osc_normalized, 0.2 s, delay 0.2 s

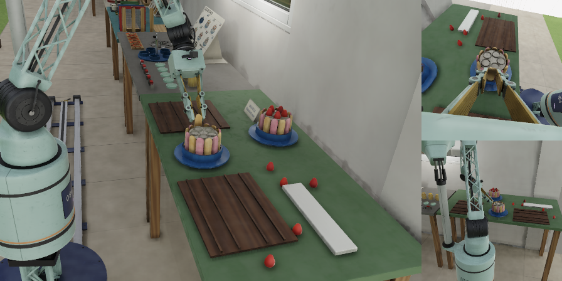R 585 128 125, 19 -67 -72, -97 -26 0, 25. Base. Camera 478 -1209 743, 11 87 -47, 99 -9 7

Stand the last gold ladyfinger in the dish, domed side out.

[0.006, -0.001, -0.003, 0.000, 0.000, 0.000, 0.76, 0.000, 0.000, 0.000]
